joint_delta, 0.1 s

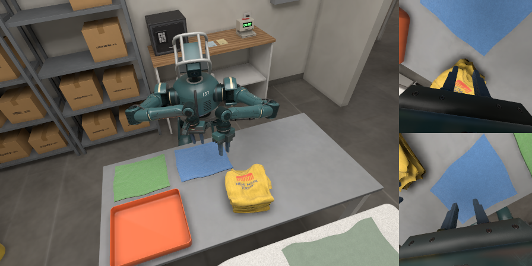R joints 107 19 -84 100 -75 91 -85, 401 6 962, 6 12 -99, -20 -97 -13, 34. L joints 98 35 -75 98 -91 102 -78, 491 136 969, 22 -1 -98, -62 77 -15, 34. Torso joints 255. Base. Camera 1266 86 1818, -74 -6 -68, 0 100 -9

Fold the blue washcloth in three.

R501452499517503500502500 L520521466527525488464500 B500500500
